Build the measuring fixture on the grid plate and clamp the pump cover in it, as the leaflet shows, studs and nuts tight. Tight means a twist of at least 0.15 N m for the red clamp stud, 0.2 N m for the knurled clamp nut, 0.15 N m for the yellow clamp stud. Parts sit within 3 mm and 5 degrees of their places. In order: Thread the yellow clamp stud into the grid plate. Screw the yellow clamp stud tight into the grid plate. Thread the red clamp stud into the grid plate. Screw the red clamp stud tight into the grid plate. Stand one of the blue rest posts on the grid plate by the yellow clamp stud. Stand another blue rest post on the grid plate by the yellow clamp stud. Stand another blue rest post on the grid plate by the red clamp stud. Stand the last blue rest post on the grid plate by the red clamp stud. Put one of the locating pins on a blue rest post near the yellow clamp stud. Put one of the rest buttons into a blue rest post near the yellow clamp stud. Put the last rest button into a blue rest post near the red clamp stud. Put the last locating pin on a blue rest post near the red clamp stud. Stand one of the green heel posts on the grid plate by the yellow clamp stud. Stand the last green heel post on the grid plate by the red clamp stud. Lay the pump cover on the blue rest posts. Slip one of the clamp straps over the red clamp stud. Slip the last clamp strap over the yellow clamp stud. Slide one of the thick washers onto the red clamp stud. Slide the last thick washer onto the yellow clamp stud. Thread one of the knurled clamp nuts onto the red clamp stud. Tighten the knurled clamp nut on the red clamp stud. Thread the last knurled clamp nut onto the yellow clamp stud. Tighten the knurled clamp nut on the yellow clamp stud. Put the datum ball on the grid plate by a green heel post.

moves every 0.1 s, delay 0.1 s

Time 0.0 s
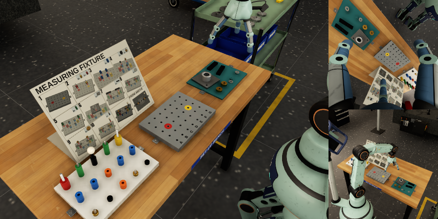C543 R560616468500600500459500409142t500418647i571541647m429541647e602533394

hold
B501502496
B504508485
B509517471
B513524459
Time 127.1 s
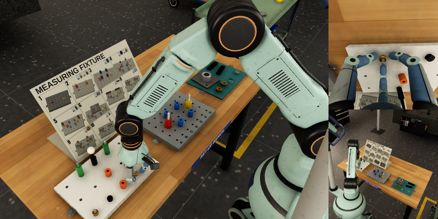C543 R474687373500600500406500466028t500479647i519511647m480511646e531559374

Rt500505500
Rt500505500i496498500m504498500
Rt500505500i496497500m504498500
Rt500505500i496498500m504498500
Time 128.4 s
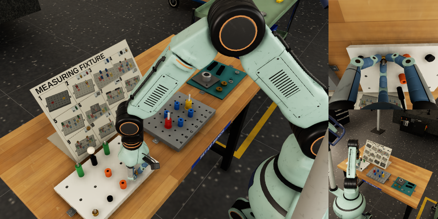C543 R474686373500600500406500466013t500487646i513507646m487508646e532557374

R503473506
R507468514499499499500
R512470525
R516475536500498500500
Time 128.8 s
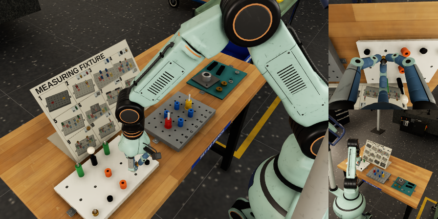C543 R475675376500600500406500466013t500487646i513507646m487508646e538552375

R519482542500496500500
R520488544500495499500
R520491547501495499500
R521492547501494500500
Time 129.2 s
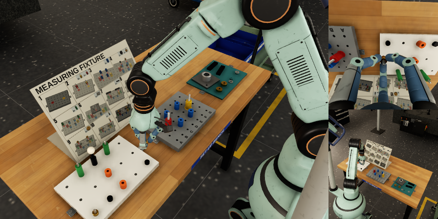C543 R484667393500600499408499461013t500487646i513507646m487508646e547546381

R522493547501494500500
R521493547501494500500
R520495547500494499500
R520496546500494499500
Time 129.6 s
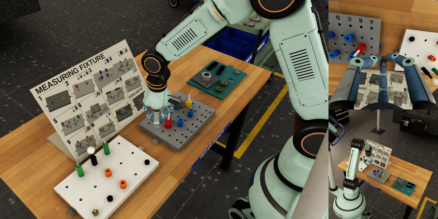C543 R494663416500600499412499452013t500487646i513507646m487508646e555544389

R520497546501494500500
R521498546501494500500
R521501545501495500500
R520505545501496499500
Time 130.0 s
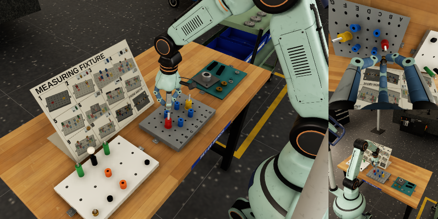C543 R502662433500600499417499445013t500487646i513507646m487508646e557545394

R518513542
R516521537501499500500
R511526523
R505525511
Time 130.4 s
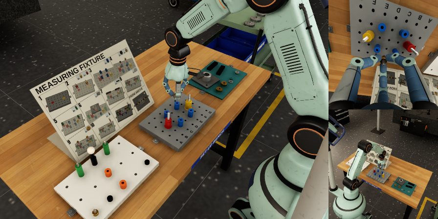C543 R511667451500600499419500442013t500487646i513507646m487508646e557549404

R501516503
R500508500
hold
R500501500
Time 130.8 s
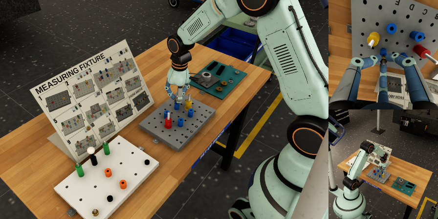C543 R512675454500600500419500442013t500487646i513507646m487508646e555553408

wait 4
R500500500
R500502500
R500504500
R500505500
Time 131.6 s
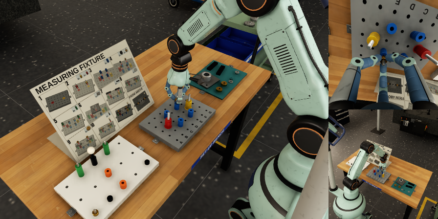C543 R512676454500600500419500442013t500487646i513507646m487508646e554553408

R500505500
R500505500
R500506500
R500506500
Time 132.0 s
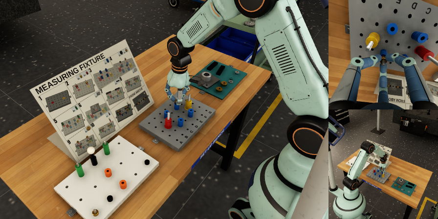C543 R512678454500600500419500442013t500487646i513507646m487508646e553554409

R500505500
R500505500
hold
R500500500
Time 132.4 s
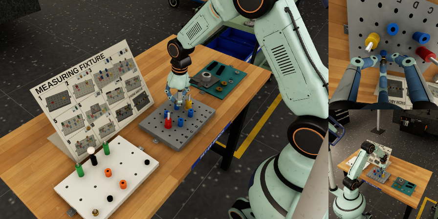C543 R512679454500600500419500442012t500487646i512507646m487508645e553554409

hold
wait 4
R500500500t500504498i494497497m506497497
R499499500t500501500i499499500m501499500
R499498500t500498500i501501500m499501500
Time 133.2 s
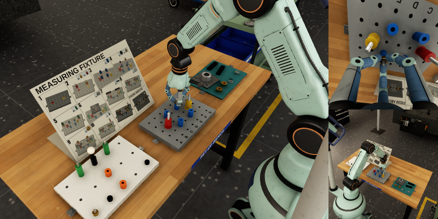C543 R512679454500600500419500442014t500486646i513507646m486508646e553554409

R500496500t500496500i503502500m497502500
R500489499t500491500i506504500m493504500
R498481495i507504500m493504500
R493475482t500494500i505503500m496502500
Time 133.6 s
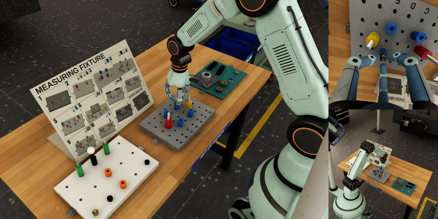C543 R512675454500600500419500442024t500480646i517510646m482510646e554553408

R488474468500501500500m499501501
R484481458500502500500t500499500
R481489454499503500500
R480496451499504500500
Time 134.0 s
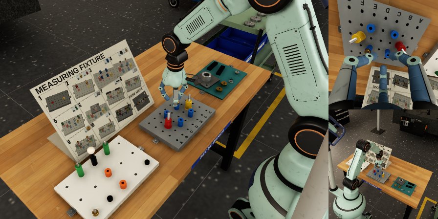C543 R505666437500600500417500444032t500476646i521512646m479512647e557546396

R480500451499505500500
R481502452499504500500
R481504451499504500500
R481507451499504500500
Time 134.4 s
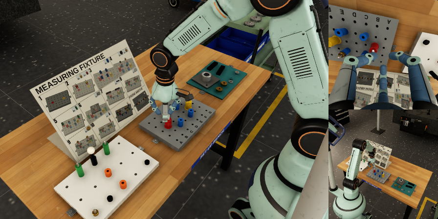C543 R497666418500600500414500449032t500476646i521512646m479512647e555545390

R481510452499504500500
R481513453499504500500
R482516455500503500500
R483524458
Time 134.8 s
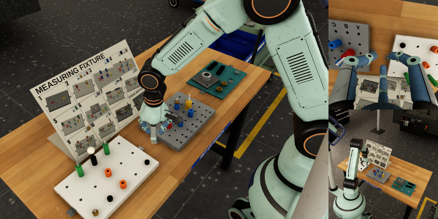C543 R488672395501600501411501454032t500476646i521512646m479512647e547547382

R485529465499501501500
R491530478
R496526489
R499517497
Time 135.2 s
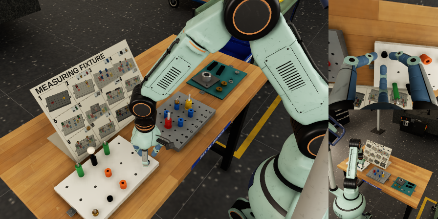C543 R483683385500600500411500455032t500476646i521512646m479512647e539552379

R500508500
hold
hold
hold
R500502500t500505500i497498500m505497500
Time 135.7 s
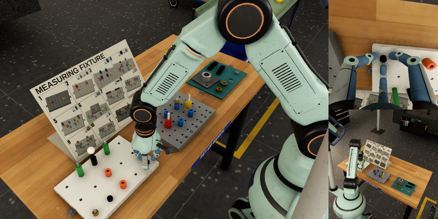C543 R483686384500600500411500455032t500476646i521512646m479512647e536555380

R501504500
R501504500i497498501
R500503500t500505500i496498500m505497500
Ri496498500
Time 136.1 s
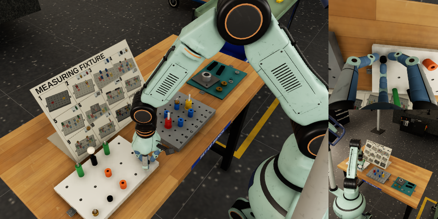C543 R483687384500600500411500455023t500481646i518510646m483510647e535555380

Rt500504500i496498500m504498500
Rt500504500i496498500m504498500
Rt500500501i496498500m500499500
Rt500501499i498499499m502498499
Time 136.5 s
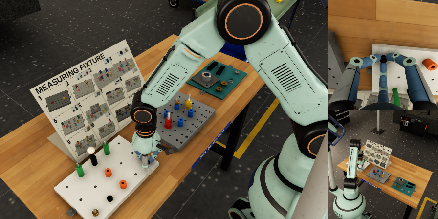C543 R483687384500600500411500455015t500485647i514508647m487508647e535555380

Rt500505497i494496496m507496496
R501500500t500508496i490494494m511494494
R501495500m511494494
R500488500
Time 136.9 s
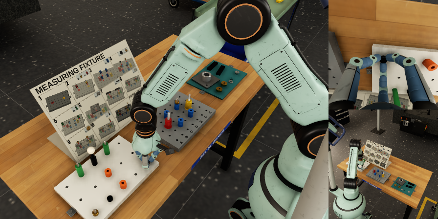C543 R483687384500600500411500455013t500486646i513508646m488507646e535555380

R501481501
R505474507
R511470515
R519473526
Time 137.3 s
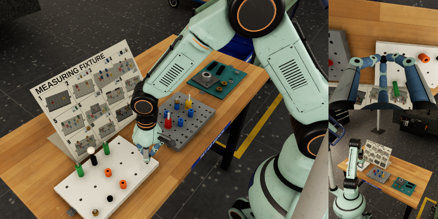C543 R486676388500600500411499455013t500486646i513508646m488507646e544549380

R525480535500501499500
R528487541
R529493542500502500500
R529496542
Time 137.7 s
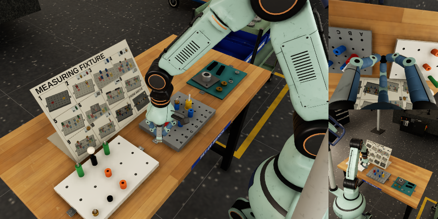C543 R496670402500600499410499456013t500486646i513508646m488507646e552544384

R529497543501502499500
R530497542501502499500
R530495543
R530495543501501500500
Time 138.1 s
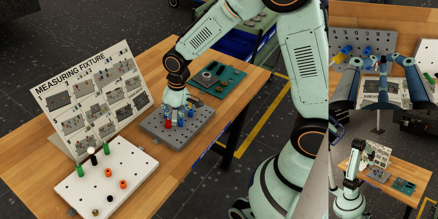C543 R511668422499600499409499459013t500486646i513508646m488507646e561542390

R529498541501502499500
R528503541
R526510538
R518517527
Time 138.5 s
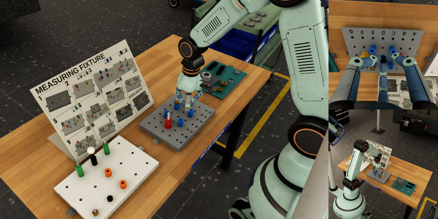C543 R523669439500600499408500461013t500486646i513508646m488507646e564543397

R509520514
R503516504
R500508501
R500503500
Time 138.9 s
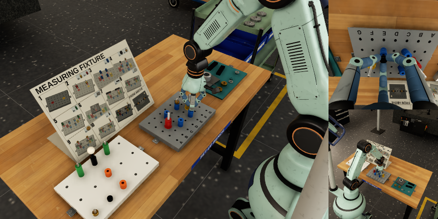C543 R526675443500600500408500460013t500486646i513508646m488507646e562546401

hold
hold
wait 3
R499502500
R499503500
